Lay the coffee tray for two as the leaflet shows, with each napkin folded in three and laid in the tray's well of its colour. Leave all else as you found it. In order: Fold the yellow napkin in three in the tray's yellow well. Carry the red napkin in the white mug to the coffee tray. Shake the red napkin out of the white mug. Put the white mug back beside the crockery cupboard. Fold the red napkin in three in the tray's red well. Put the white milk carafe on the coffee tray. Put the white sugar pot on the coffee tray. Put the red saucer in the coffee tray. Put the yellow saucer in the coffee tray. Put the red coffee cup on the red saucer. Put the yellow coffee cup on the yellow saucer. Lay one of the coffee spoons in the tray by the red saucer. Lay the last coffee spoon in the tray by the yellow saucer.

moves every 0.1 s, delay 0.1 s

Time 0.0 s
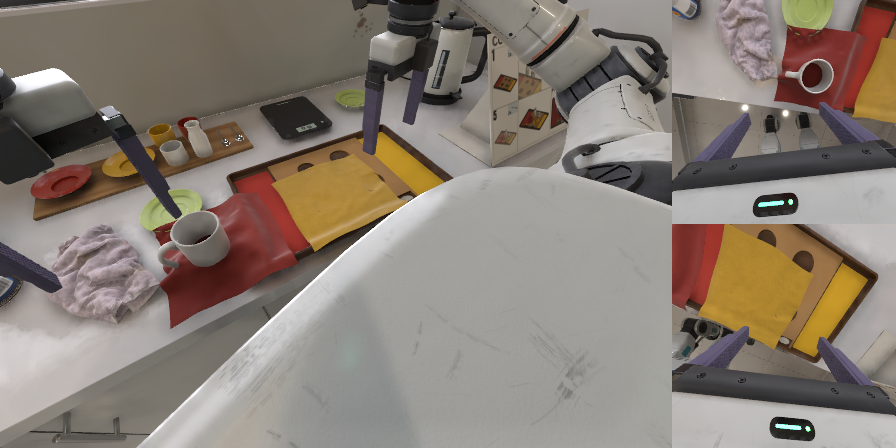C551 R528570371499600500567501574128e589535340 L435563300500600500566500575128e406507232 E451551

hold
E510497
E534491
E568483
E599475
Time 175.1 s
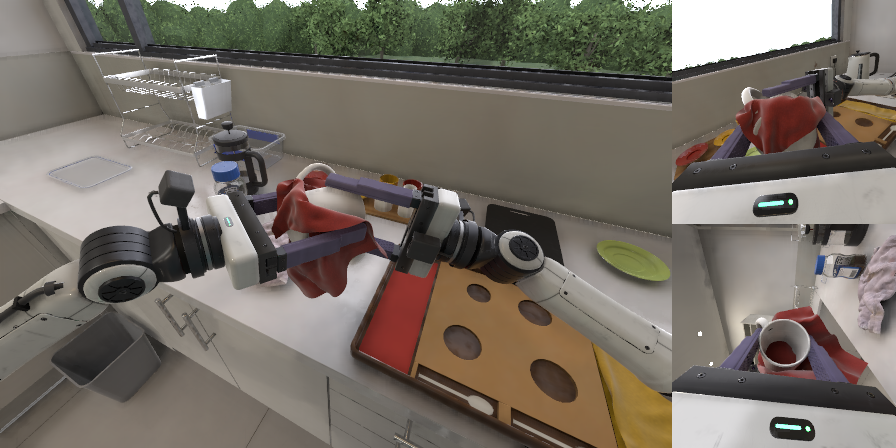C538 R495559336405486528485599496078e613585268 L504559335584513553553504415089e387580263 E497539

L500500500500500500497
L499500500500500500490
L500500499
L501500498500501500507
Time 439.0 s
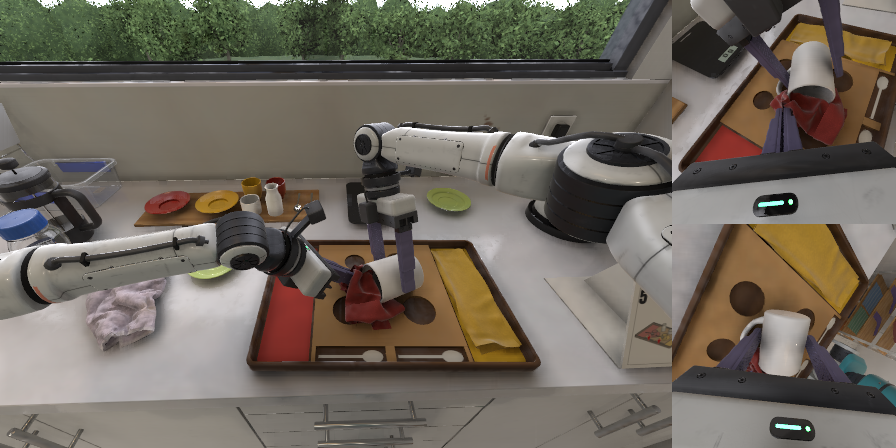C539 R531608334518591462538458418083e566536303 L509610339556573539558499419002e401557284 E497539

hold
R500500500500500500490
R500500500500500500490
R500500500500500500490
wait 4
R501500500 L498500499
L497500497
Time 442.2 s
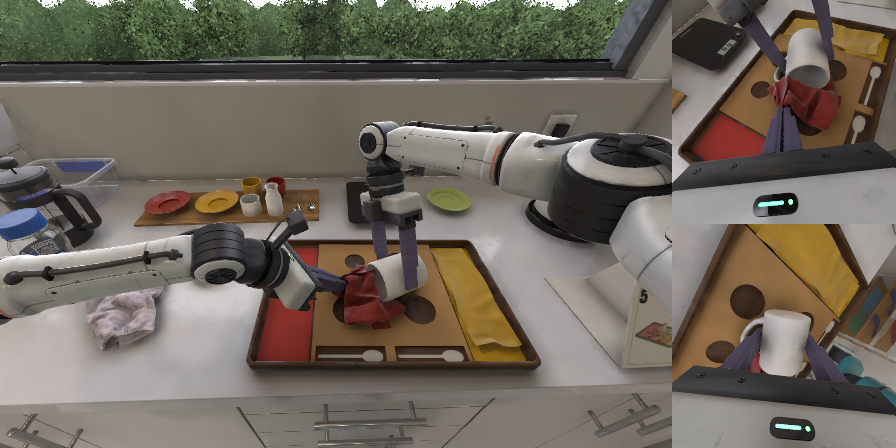C539 R531603337517591461541458419078e566531305 L503606336557572539558498418002e394552282 E497539

R510500505 L489502497
R511500505 L489502497
R512500505 L488502498
R513500506 L487503498
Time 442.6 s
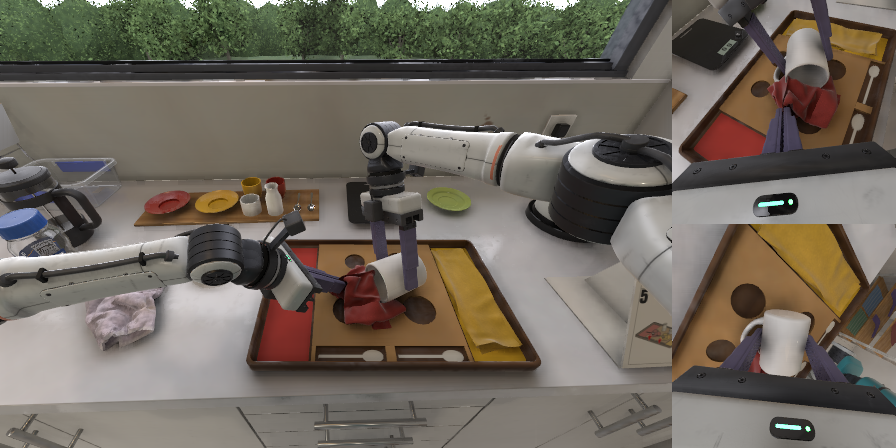C539 R531606336516591461541458419078e566534304 L502609334558572538557498418002e393555280 E497539

R514500506 L487503497
R514500506 L486503497
R515500506 L486503497
L485503497
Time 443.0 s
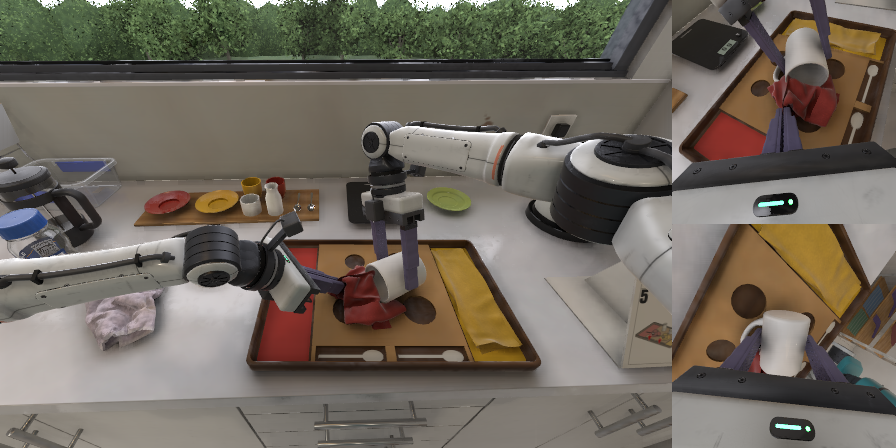C539 R531606336515591461542458420078e566534304 L502608334558572538556498417002e392555280 E497539

R516500507 L484503497
R517500508 L484503497
R518500507 L483504496
R518500507 L483504497
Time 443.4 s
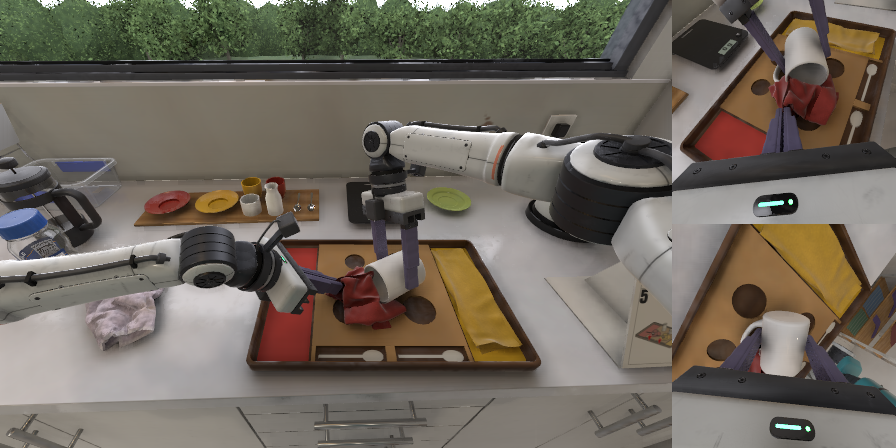C539 R532606336514591460543458420078e567534304 L501608333559571538556498417002e391555279 E497539

hold
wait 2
L485503498
hold
hold
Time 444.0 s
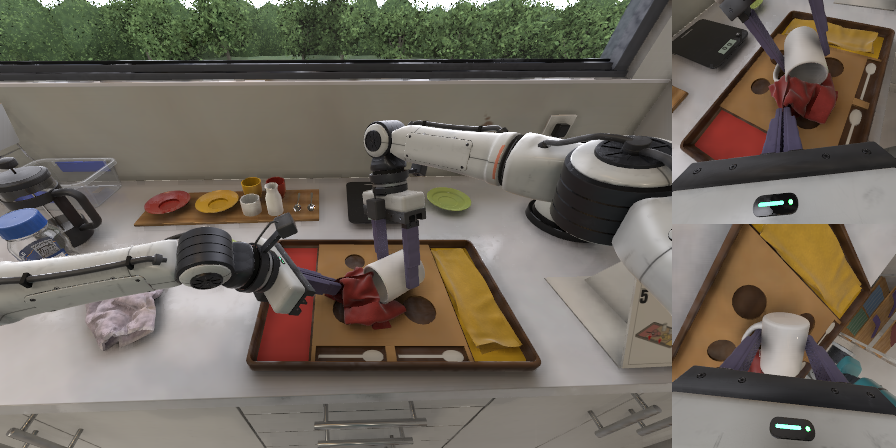C539 R532605337514591460543458420078e567534304 L500608333559571538556498417002e390554279 E497539

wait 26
L484504498
R518501507 L483504497
R519501507 L482503497
R520500507 L482503497
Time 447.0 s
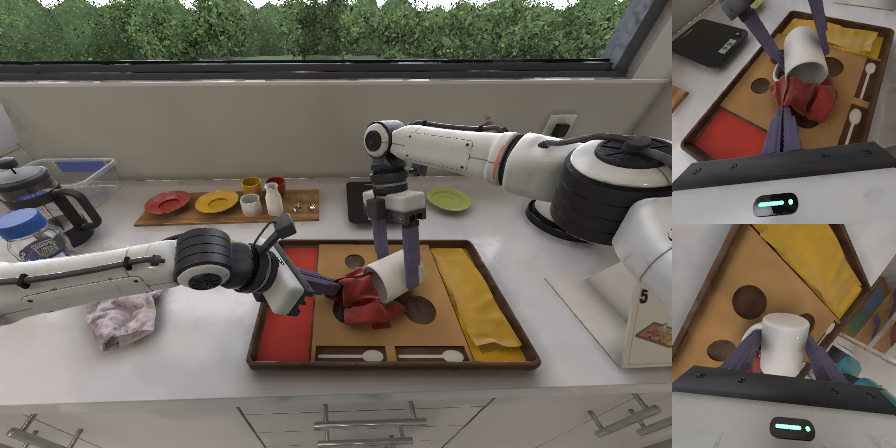C539 R532605336514591460543458420078e567534304 L500608333559571538556498417002e390554278 E497539

R521500508 L482504497
L481504496
R522500508 L480504496
L480504496
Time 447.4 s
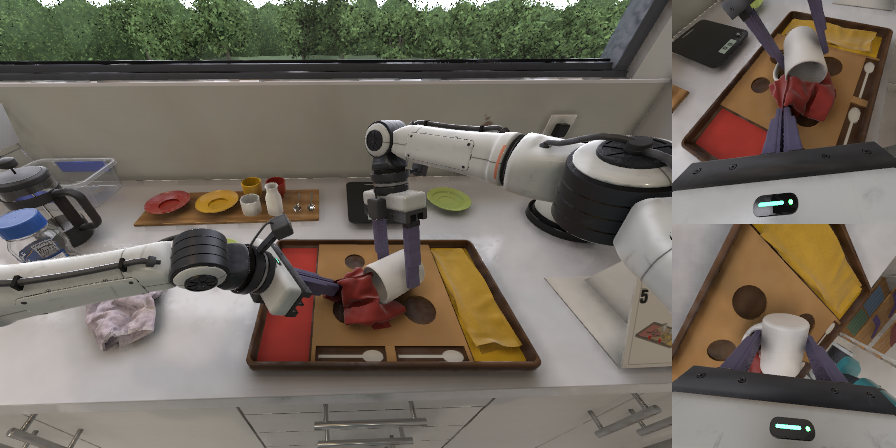C539 R532605336513591460544458420077e567534304 L499608332559571538556498417002e389554277 E497539

R523500509 L480504497
R524500510 L480504497
L479504496
R524501509 L478504496
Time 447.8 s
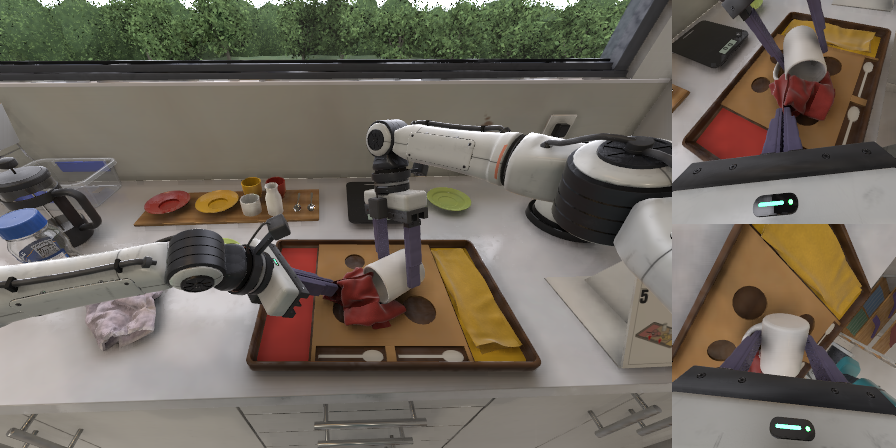C539 R532605337513591460545458421077e567534304 L499608332560571538556498417002e388554277 E497539

R525501509 L478504496
hold
R525500510 L479505497
hold
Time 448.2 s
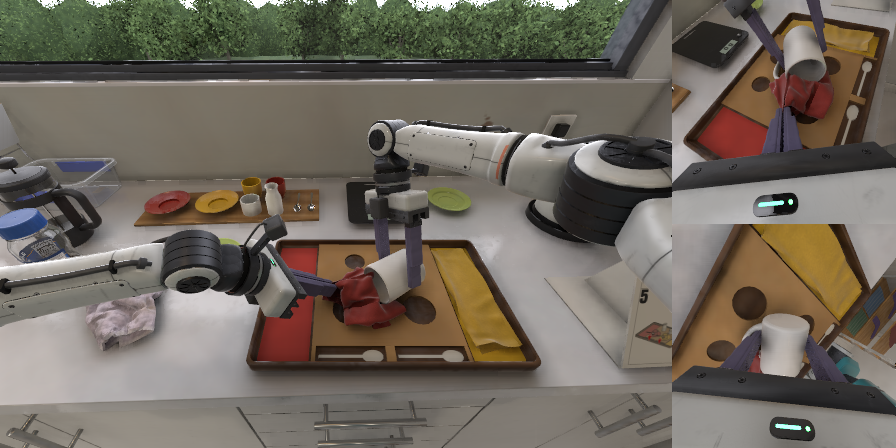C539 R533605337513591460545459421077e567534304 L498607332560570538556498417002e387554276 E497539

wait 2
L479506496
R525500509
R526500510 L478505496
L477505496
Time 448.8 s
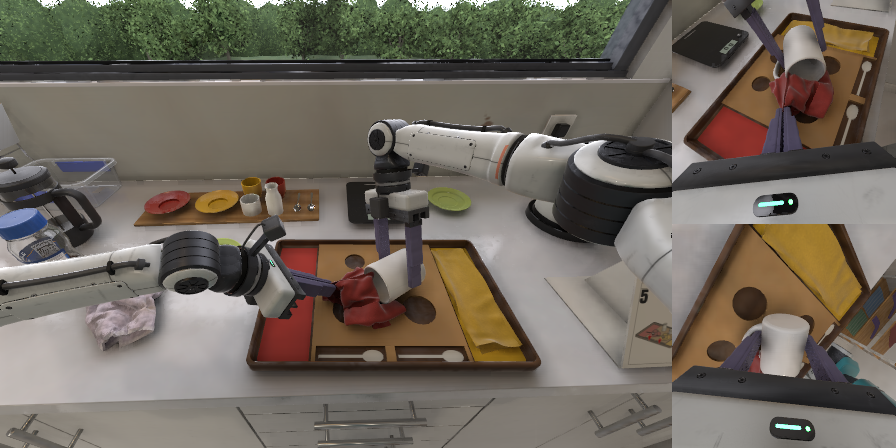C539 R533605337513591460545459421077e568534304 L498607331560570538555498417002e387554276 E497539

R526500510 L477506496
R527500510 L476506496
L476506495
R528500511 L475506495
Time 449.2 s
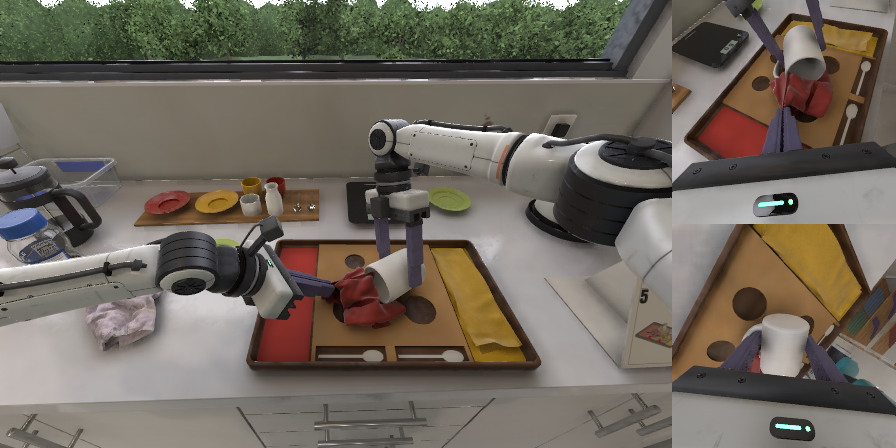C539 R533605337512591460546459421077e568534304 L497607331561570538555498417002e386554275 E497539

hold
R528500511 L475507496
R528500511 L475507495
R529500511
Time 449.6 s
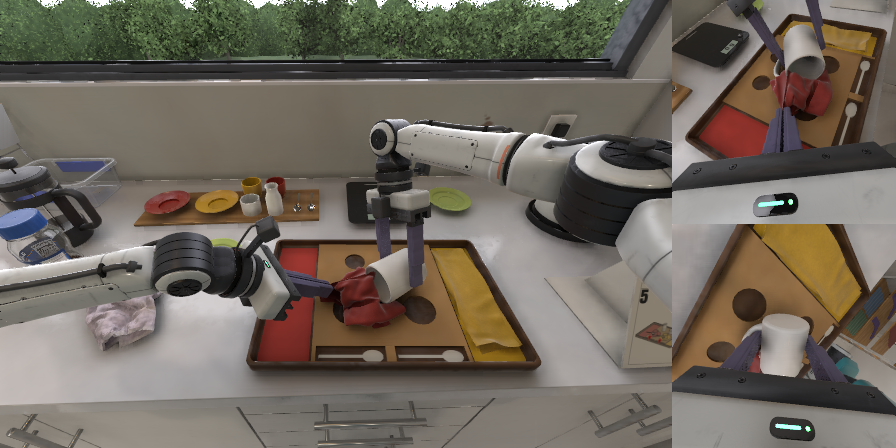C539 R533605337512591460546459421077e568535304 L496607331561569539555498417002e385554274 E497539

hold
hold
L477509496
hold
L478509496
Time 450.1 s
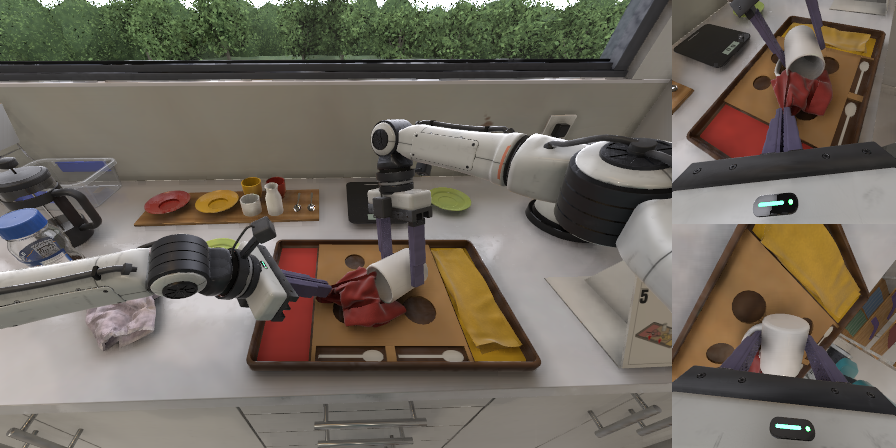C539 R534605337513591459546458421077e568535304 L496606330562568539555498417002e385554273 E497539

R525499510 L481509498
L484510499
L487509500
R522500509 L489509500
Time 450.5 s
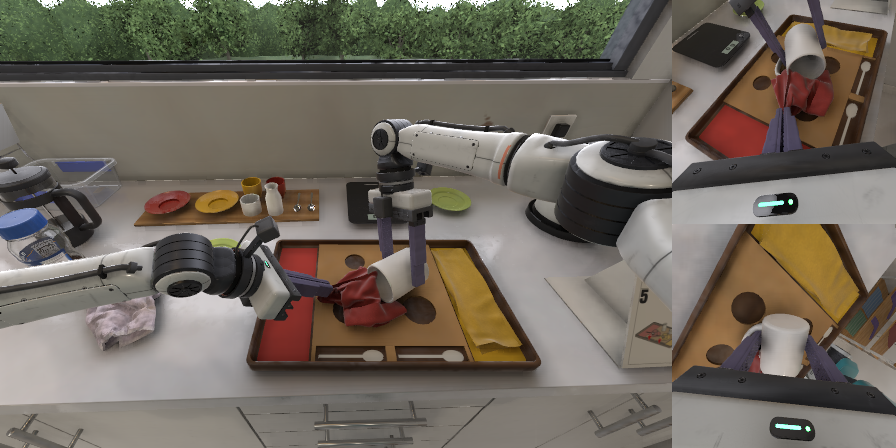C539 R535603339514591460545458421077e568532305 L497605332560569539556498417002e387552275 E497539

L490508501
R518500507 L491508502
R516501507 L493507503
R514501506 L495506502
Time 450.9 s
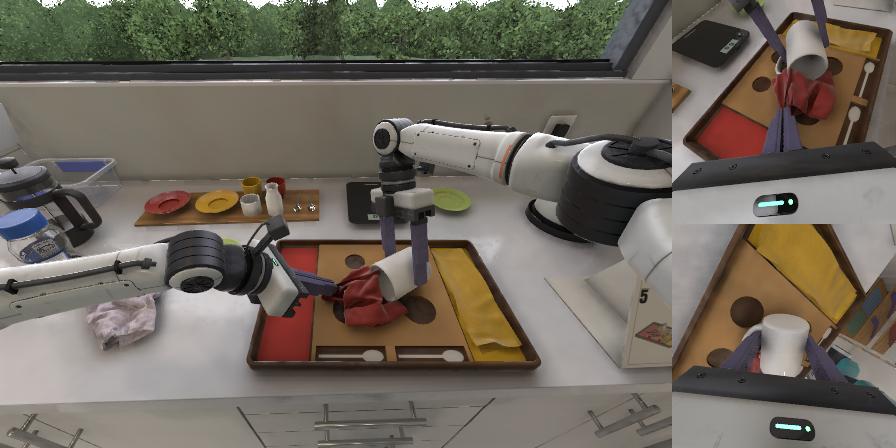C539 R536603339515591460543458420077e568532305 L499606334559571539557498418002e389553278 E497539

L497506502
R511502505 L498506503
R509502504 L500505504e506496506
L502505503
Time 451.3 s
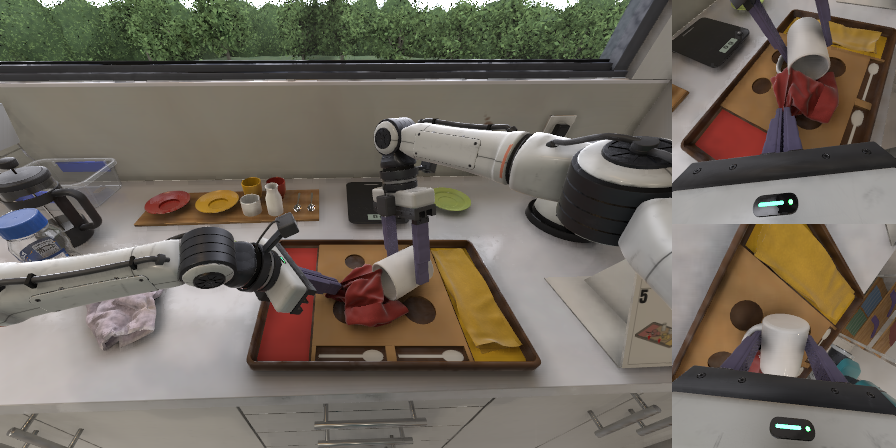C539 R537602340516590460541458419077e568532305 L501607335557572539558498418002e392553280 E497539

R507503503 L503504503
R505503502 L504504504
R503503502 L505503504
L507502504
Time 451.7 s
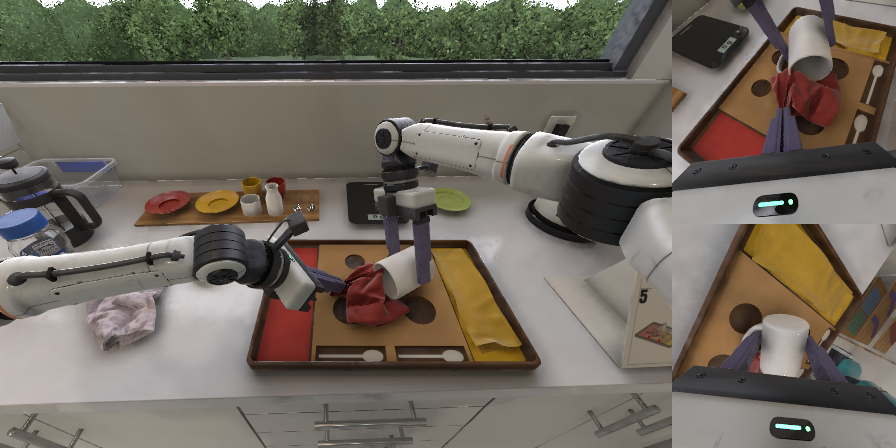C539 R538602340517591461539458418077e568532305 L503608337556573539558499419002e395553282 E497539

R501503500 L508502504
R500503500 L508502504
L505501503
hold
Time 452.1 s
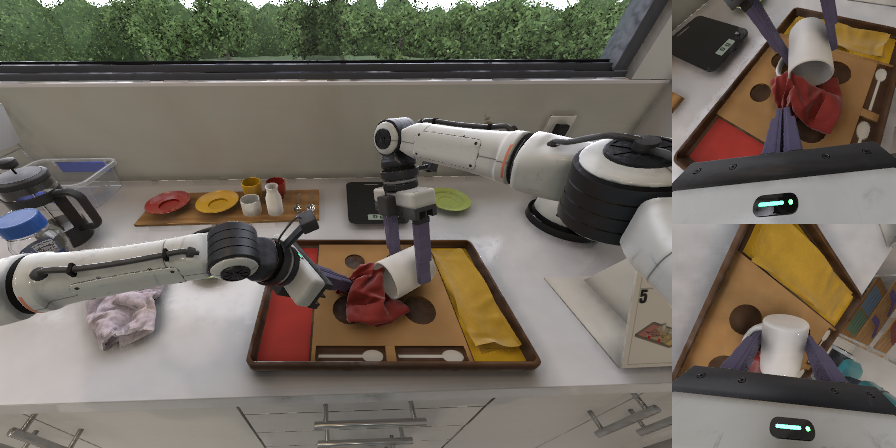C539 R538602340517591461539458418077e568532305 L506608338556574539558499419002e398553284 E497539

hold
L500501500500500500538
hold
hold
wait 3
